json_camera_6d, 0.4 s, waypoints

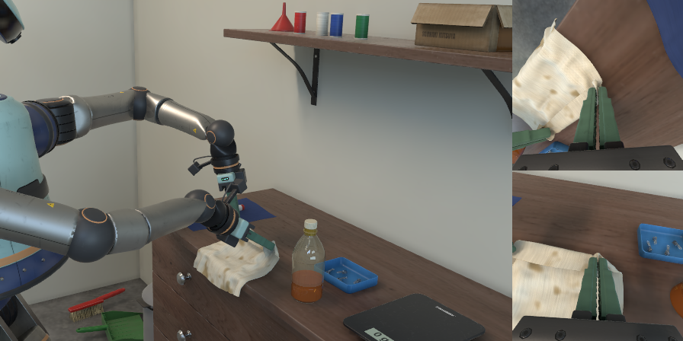R 26 168 1332, 62 42 66, 63 22 -74, 2. L -47 131 1449, 17 95 25, 11 -27 96, 3. Camera 581, 3 -96 -28
{"right": {"position": [0.026, 0.168, 1.332], "rotation": [0.460, -0.879, 0.128, 0.635, 0.225, -0.739], "gripper": 0.002}, "left": {"position": [-0.047, 0.131, 1.449], "rotation": [-0.979, 0.133, 0.151, 0.112, -0.266, 0.957], "gripper": 0.003}}

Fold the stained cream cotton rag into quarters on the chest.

{"right": {"position": [0.030, 0.163, 1.332], "rotation": [0.454, -0.883, 0.123, 0.635, 0.223, -0.740], "gripper": 0.002}, "left": {"position": [-0.042, 0.127, 1.451], "rotation": [-0.978, 0.131, 0.163, 0.124, -0.267, 0.956], "gripper": 0.006}}
